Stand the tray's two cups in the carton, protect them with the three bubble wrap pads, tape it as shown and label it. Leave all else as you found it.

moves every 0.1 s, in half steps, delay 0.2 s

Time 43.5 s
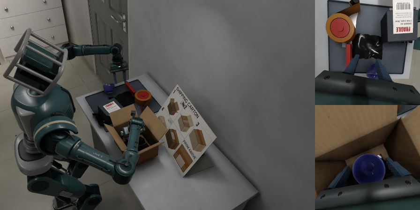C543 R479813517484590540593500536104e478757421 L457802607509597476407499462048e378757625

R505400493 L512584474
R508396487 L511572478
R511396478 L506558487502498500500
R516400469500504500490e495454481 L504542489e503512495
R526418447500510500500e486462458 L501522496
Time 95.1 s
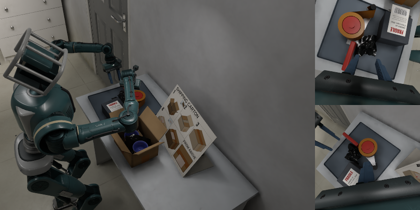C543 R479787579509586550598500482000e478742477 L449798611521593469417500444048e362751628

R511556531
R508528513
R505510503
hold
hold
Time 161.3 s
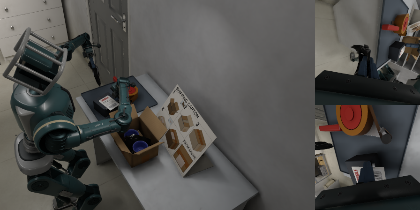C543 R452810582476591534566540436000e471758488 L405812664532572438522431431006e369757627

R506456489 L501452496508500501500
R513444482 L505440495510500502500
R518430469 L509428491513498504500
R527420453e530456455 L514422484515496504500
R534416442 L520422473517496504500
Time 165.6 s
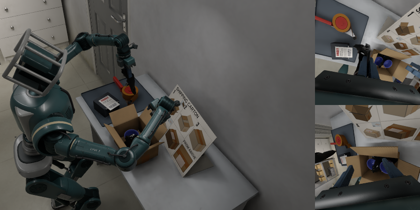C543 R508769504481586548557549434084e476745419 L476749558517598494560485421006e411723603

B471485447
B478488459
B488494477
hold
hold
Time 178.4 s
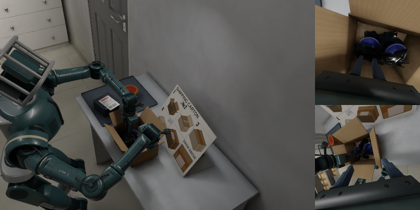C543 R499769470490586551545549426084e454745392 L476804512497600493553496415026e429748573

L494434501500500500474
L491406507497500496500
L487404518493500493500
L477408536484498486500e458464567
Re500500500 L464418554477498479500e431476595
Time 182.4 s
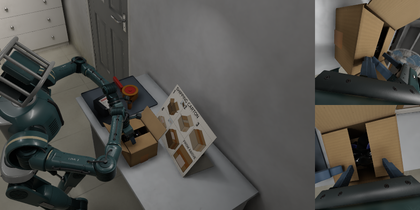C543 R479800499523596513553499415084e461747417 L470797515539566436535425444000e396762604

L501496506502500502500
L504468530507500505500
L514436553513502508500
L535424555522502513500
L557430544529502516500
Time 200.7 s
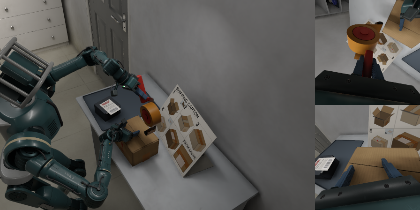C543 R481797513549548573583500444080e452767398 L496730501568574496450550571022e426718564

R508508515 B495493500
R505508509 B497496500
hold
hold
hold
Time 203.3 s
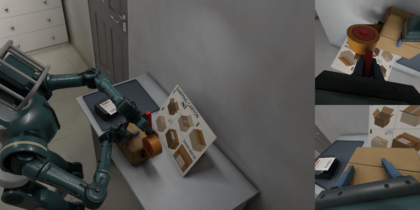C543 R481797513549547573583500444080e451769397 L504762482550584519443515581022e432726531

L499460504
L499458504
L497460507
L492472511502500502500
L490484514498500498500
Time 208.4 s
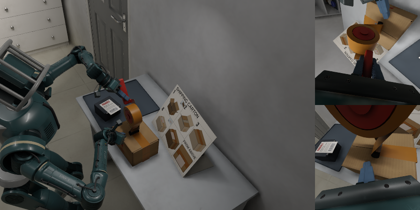C543 R471797502539565565586500449000e451758391 L473754526572568488455560566022e399739597

L476522540491500497500
L476520540493500497500
L474520540493500495500
L474520540491500495500
L476520542493500497500
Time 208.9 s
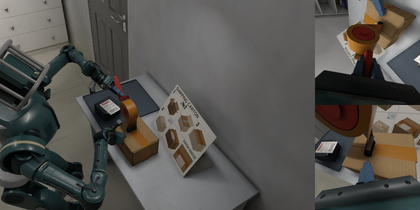C543 R471797502539565565586500449000e451758391 L466758536577560479460571558022e379745607

L476518542493500497500
L474518542495498497500
L475516538496498499500
L487510524500500500500
L498506510
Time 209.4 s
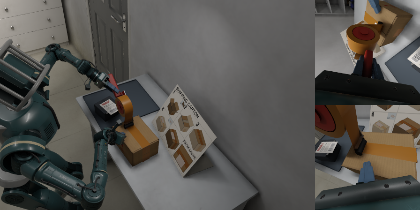C543 R471797502539565565586500449000e451758391 L459762546582551474466580550022e357744610

hold
hold
L491508520500498502500
L479512536498498500500
L474512542500500500500
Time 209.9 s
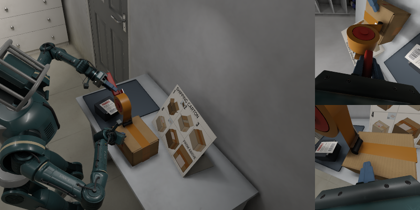C543 R471797502539565565586500449000e451758391 L458763548582550472467581549022e353744610

L476510540500500500500
L479506536
L482502529
L489506520
L496510513
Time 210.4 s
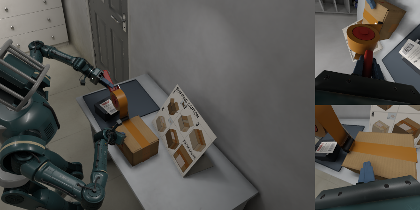C543 R471797502539565565586500449000e451758391 L451765559582549472467582547022e338740608

L502514500
L509514491500500500500
L511516482
L511520482500500500500
L510526484502502502500
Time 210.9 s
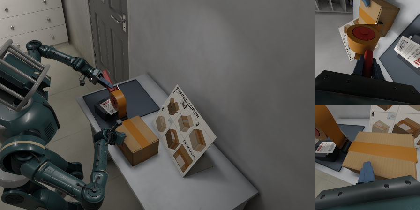C543 R471797502539565565586500449000e451758391 L451769559582550473466581548022e339740608

L510530484500502502500
L510532484500502500500
L510528484500502500500
L508516487
L505504491
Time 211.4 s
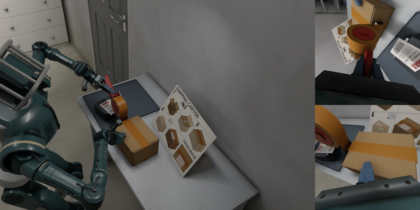C543 R471797502539565565586500449000e451758391 L452777557580556476463576553022e346743609

hold
hold
L513488482500502502500
L520478473509502507500
L524474468513502508500
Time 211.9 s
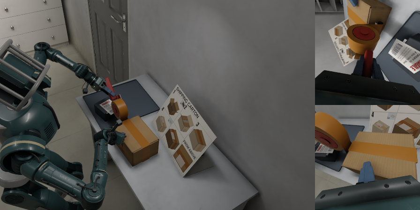C543 R471797502539565565586500449000e451758391 L453779556579557477462575555022e349744609

L522474470511500506500
L522474470511500506500e578500492
Re503498504 L520476471511502506500
L506482489500502500500
L492490511486502490500
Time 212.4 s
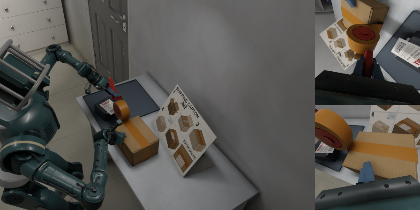C543 R471797502539565565586499449000e451758391 L457773550571569489453559566022e369745609

L480494529482500489500
L479492534486500490500
L480490531489500492500
L480488531489500492500
L479468534486500490500
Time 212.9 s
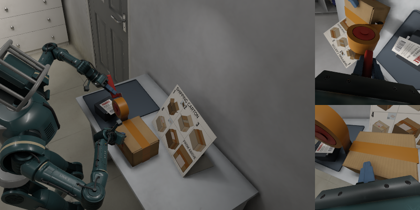C543 R471797502539565565586500449000e451758391 L454771554575564482458567561022e353743610

L477450534489498492500
L479438534489498492500
L482440531489500492500
L491460522
hold
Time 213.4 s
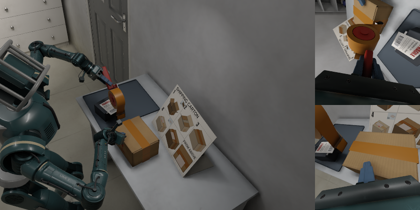C543 R471797502539565565586500449000e451758391 L448760563579557476462575554022e337740607

L502498500
hold
L500500500498500498500
hold
R492498499501504508534 L491490518489500494500
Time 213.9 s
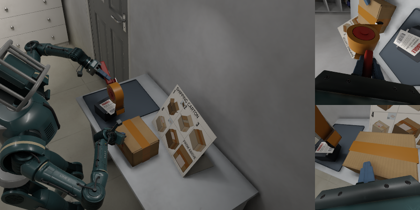C543 R471797502539565565586500449000e451758391 L447757565580555476463576553022e336740607

R475466498506508515500 L473470549472500486500
R458442506514514524500 L465464576457494486500
R446450518526524537500 L476480584451488499500
R442472529533530548500 L496508580450484518500
R442482533536532549500 L508526570450482530500
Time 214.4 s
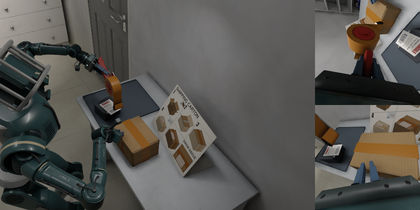C543 R464789503535565567581515443022e451758391 L441752576583543466468588534022e322740602

R439486540536532551500e496552529 L511534561449482536500
R439494550536530551500 L513536557449482538500
R441502562534526550500 L515536556451484538500
R444512573531524548500 L516536554453484537500
R445520581529520544500 L514534554453484539500
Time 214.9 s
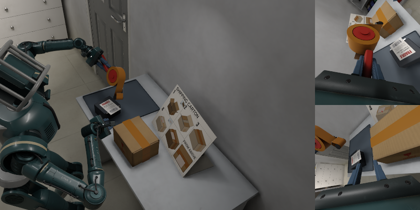C543 R448786514527556578543565438034e450774400 L444760593575550457440579487022e330740605

R446526585526518541500e461582579 L514534554453482539500
R450528582524516539500e452576574 L516534554451482538500
R455528578523514535500e445572567 L516534552451484538500
R465524564518512528500e449558552 L516532552453484537500
R479514537511506517500e466532529 L516528552457484535500
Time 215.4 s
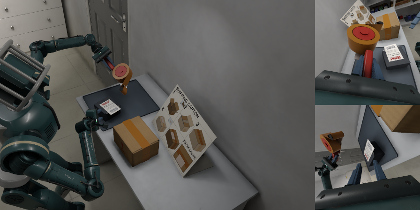C543 R434792536521545586502588453034e438795421 L447770608562555444422537450022e347743609

R490504514505502507500e485512510 L512522541466486527500
Re496504501 L508512523480492515500
L503504508491498505500
L500498502
hold
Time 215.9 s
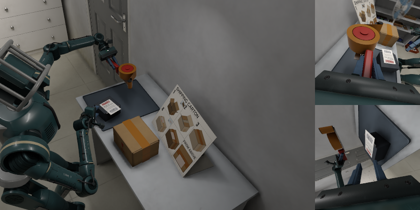C543 R430794543521541589490591460034e434800425 L450776618555552434423500436022e360746610

hold
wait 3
L498496498
hold
R500500500
hold
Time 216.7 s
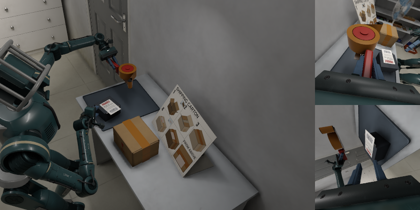C543 R430794543520541589490591460034e434800425 L450776618555552434423499436022e360746610

hold
L500496500 B503501496
B512505483
B523509468
B529511460
B525509466
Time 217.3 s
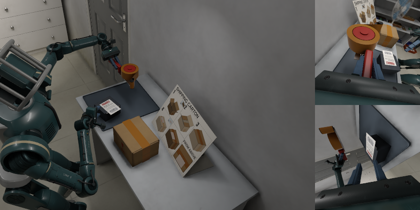C543 R437794542525541588489591460034e436800424 L461775616552552432420500439022e370746612

B512505482
L494492501499498496500
hold
L498496500
R502502500
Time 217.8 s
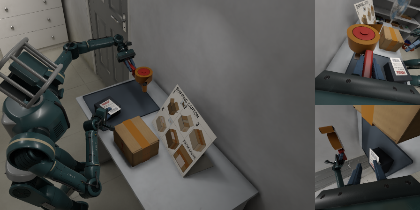C543 R447794541530541586486591461034e438799423 L475775613548552429417500444022e385746615

hold
hold
hold
R500522502504502499500 L495538505
R499542504506504497500 L492578511498502498500
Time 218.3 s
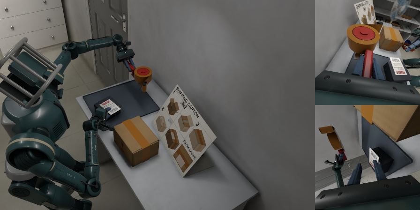C543 R448794541530541586486591461034e438800423 L476776613548552429417500444022e384746615

R499552508508504497500 L490596514
R500548510508502497500 L492592513
R501544510506502497500 L494590511500502498500
R504534512e486510502 L495588509e526544488
R503522510502500500500 L496584503e526552486
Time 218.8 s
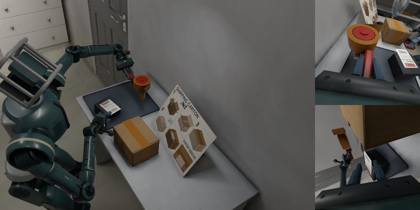C543 R448806543533536587487593467034e429807421 L474799616547551428416500445022e389753614

R501510506 L498576500500502500500e528552482
L500562498e528546482
L500550500e524540482
L498538500e520532483
L500530500500500500524e518526485
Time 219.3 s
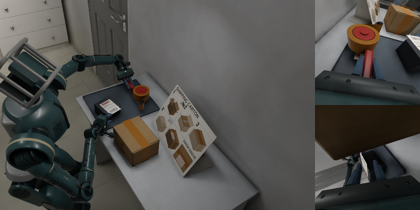C543 R448809544533535588487594468034e428807422 L473819617545552428415500447022e396765609

L500516498
hold
hold
L500502500
hold
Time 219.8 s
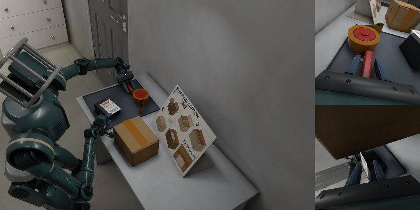C543 R448809544533535588487594468034e428807422 L473822616545552428415500447046e398768607

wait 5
L500502500
hold
hold
hold
R509502521 L485476524
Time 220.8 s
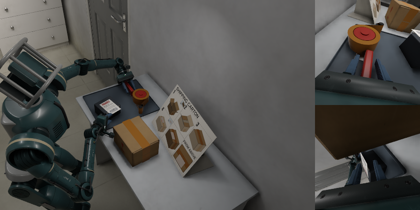C543 R448809544533535588487594468034e428807422 L473823616545552428415500447046e398769607

R516506540500498498500 L471450547500500500460
R517504544 L463434550502496502460
R514504538500498500500 L463430538507492507460
R510502529 L468430517512486510467
R507502521 L475436498514484514500
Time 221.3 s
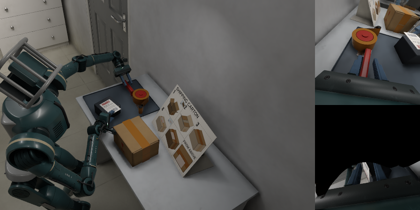C543 R451810553533535588488594467034e430806430 L466810626546555430417499444024e391761611

R507500517500500500466e506494515 L478438487515482516500
R504500512e505494509 L475428484519476517500
Re503498504 L471416480523472521500
L468410476523472521500
L470416478521474519500
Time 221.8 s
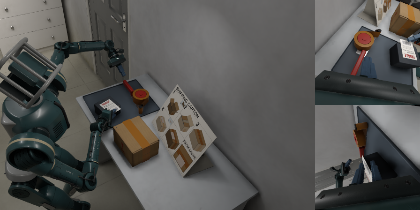C543 R453811557532535588488594467011e431805433 L459791623548573451431498428000e367741616

L480444487514482514500
L491474495505492507500e489480496
hold
L500500500
L502500500500500500500
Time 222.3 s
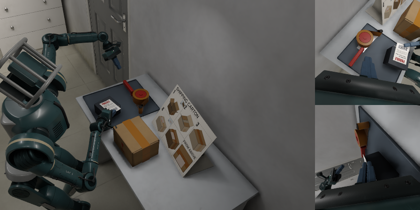C543 R453809557532533589489595469002e431805433 L455779620546582467441500419000e359731614

hold
hold
R502490498
R501470496
R503456493
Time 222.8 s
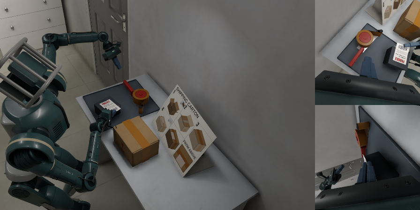C543 R453808557532533589488594469000e431805433 L455779620546582467441500419000e359731614

R503446495500500500500e527478504
R504432497e529474508
R505420495502500498500e529472508
R509416482504500497500e530472498
R517426467504502497500e530474481 L499498492
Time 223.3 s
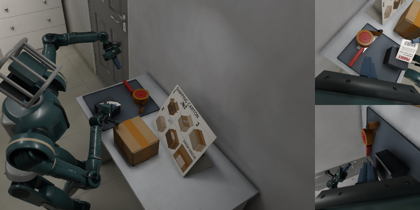C543 R454792555533533588489594469000e438799435 L455779620546582467441500419000e359731614

R530446441503504495500e525480454 L497492456500494502500
R540464419501504494500e519486426 L495486416503488506500
R546482404501504494500e510488407 L494482392503486506500
R548494402501506494500e501486399 L493482390503486506500
R550498401501506494500e494484396 L494482392503486506500
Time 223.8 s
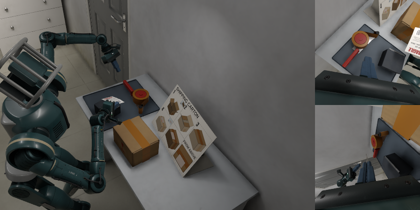C543 R462779538536530588492595471000e444794420 L454776605546584471447500415000e355726612

R548498404501506496500e489480399 L494482394501486506500
R548500404501506496500e485474401 L498488393501488504500
R546500406501506494500e479468404 L500494395501488504500
R539500423501504494500 L503500413500490502500
R528498441499504496500 L504504433498494502500
